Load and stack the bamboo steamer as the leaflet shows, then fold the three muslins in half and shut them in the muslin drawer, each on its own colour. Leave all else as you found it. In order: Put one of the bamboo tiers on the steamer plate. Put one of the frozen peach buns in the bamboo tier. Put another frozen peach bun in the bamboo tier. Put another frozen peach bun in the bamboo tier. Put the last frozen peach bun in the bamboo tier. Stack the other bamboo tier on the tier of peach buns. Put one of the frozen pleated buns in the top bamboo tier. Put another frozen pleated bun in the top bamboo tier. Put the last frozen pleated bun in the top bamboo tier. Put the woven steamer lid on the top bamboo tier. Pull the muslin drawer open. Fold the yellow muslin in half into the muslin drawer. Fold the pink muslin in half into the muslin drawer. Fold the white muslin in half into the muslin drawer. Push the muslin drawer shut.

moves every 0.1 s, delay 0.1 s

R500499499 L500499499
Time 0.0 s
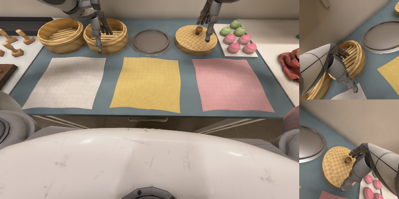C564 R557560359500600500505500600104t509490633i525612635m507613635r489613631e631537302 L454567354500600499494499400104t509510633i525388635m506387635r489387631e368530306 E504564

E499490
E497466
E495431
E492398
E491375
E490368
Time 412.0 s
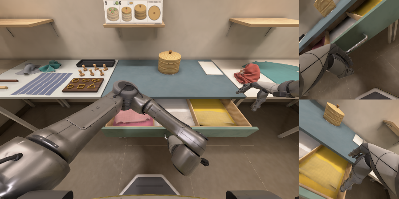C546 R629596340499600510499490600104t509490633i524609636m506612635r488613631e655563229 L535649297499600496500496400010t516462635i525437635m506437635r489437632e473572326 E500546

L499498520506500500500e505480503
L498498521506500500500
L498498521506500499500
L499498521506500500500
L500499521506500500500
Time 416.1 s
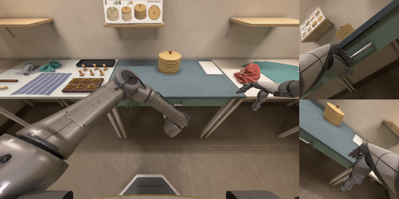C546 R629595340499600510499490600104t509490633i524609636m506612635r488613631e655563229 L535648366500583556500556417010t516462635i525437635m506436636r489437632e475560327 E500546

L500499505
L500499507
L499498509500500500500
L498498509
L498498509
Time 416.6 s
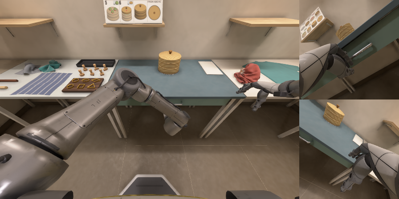C546 R629595340499600510499490600104t509490633i524609636m506612635r488613631e655563229 L535648369500583556500556417009t516462635i525437635m506437635r489437632e474560327 E500546

L499498508m501495502
L499498507
Lm501494502
hold
L500499502
hold
Lm500492502
Lt500501499i500499500m500490502r500498500
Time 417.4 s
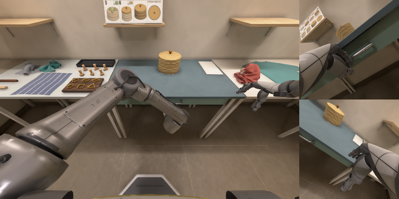C546 R629595340499600510499490600104t509490633i524609636m506612635r488613631e655563229 L535648371499583556500556417009t516462635i525437635m507439635r489437632e474560328 E500546

L499499498t499505499i500495500m500486502r500494500
L498498492499500500500t499508500i500492500m500481502r500491500
L497498482497500500500t498510500i500490500m500477501r500490500
R499498499 L497498473496500500500t498511500i500489500m500480499r500490500
L497497467495500500500t498511500i500489500m500494499r500490500e497500501
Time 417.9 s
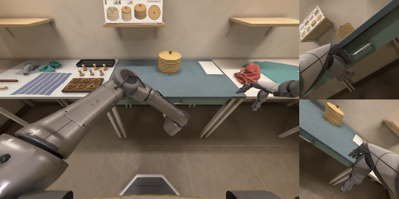C546 R629595340499600510499490600104t509490633i524609636m506612635r488613631e655563229 L534648364500584554500554416038t515473634i525425635m506414635r489424632e474559327 E500546

L498495466494500500500t498511500i500489500m500499500r500489500e498498501
L497494468494500500500t498511500i500489500m500499500r500489500
L495492471493500500500t498511500i500489500m500494500r500489500
L490485474492500500500t498511500i500489500m500491500r500489500
L485479477491500500500t498511499i500490500m500490500r500489500
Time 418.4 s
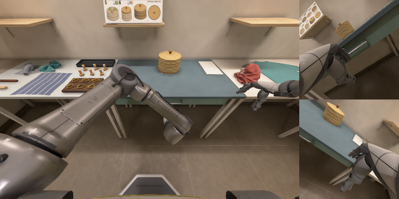C546 R629595340499600510499490600104t509490633i524609636m506612635r488613631e654563229 L532645348500590544500544410068t512491634i525407635m506407635r489407632e472555329 E500546

L479473479491500500500t498511499i500490500m500490500r500489500
L476471481490499500500t498511500i500490500m500489500r500490500
L475470485491499500500t498510500i500490500m500489500r500490499
L475471489492500501500t499508499m500490500r500491499
L475472493493500501500t499505499e469477504
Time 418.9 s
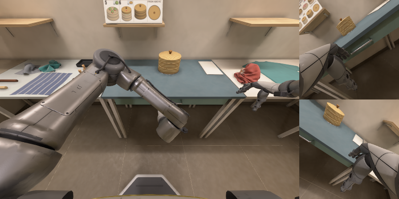C546 R629595340499600510499490600104t509490633i524609636m506612635r488613631e655563229 L521632340500595530500530405101t509507633i525391635m507390635r489390631e459542332 E500546

L473474496494500500500i500497500r500497500
L472474497495500500500
L471474498495500500500
L469475497495499500500
L468476496495499500500
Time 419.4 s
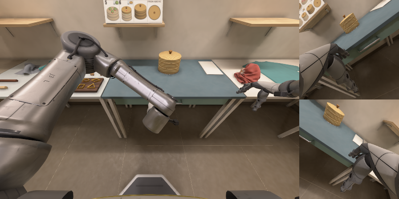C546 R629595340499600510499490600104t509490633i524609636m506612635r488613631e655563229 L507619338500598521500521402104t509510633i525388635m507387635r488387631e441529332 E500546

L467477497495500500500
L468477499495500501500
L467479500495500501500
L467480500496500500500
L466481501497500500500
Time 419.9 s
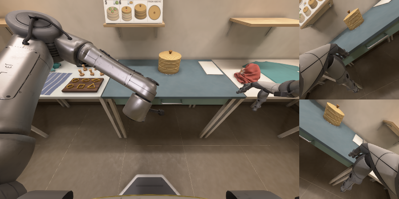C546 R629595340499600510499490600104t509490633i524609636m506612635r488613631e655563229 L492609337500599514500514401104t509510633i525388635m507387635r488387631e424520329 E500546

L466483502
L466484503
L466485503499500500500
L466485503
L466485504
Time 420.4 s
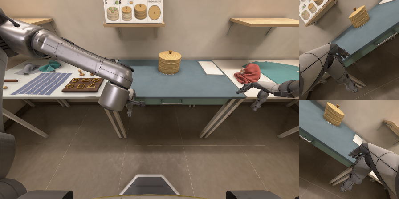C546 R630595340499600510499490600104t509490633i524609636m506612635r488613631e655563229 L474601339500599511500511401104t509510633i525388635m507387635r488387631e398511316 E500546

L466485504499500500500
L466487505
L468489505e469493470
L472492505
L479494504
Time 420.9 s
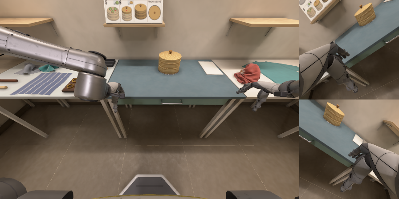C546 R630595340499600510499490600104t509490633i524609636m506612635r488613631e655563229 L459595341500599510500510401104t509510633i525388635m507387635r488387631e383508303 E500546

L486497502
L492499501
hold
hold
hold
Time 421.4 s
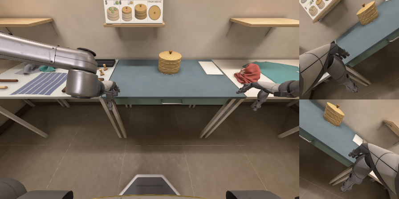C546 R630595340499600510499490600104t509490633i524609636m506612635r488613631e655563229 L454594343500599510500510401104t509510633i525388635m507387635r488387631e377508297 E500546

hold
hold
hold
hold
hold
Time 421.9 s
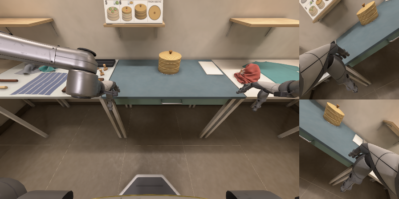C546 R630595340499600510499490600104t509490633i524609636m506612635r488613631e655563229 L454594343500599510500510401104t509510633i525388635m507387635r488387631e377508297 E500546

hold
hold
hold
hold
hold
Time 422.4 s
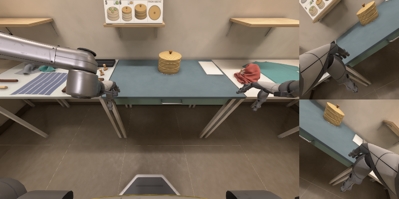C546 R630595340499600510499490600104t509490633i524609636m506612635r488613631e655563229 L454594343500599510500510401104t509510633i525388635m507387635r488387631e377508297 E500546

done
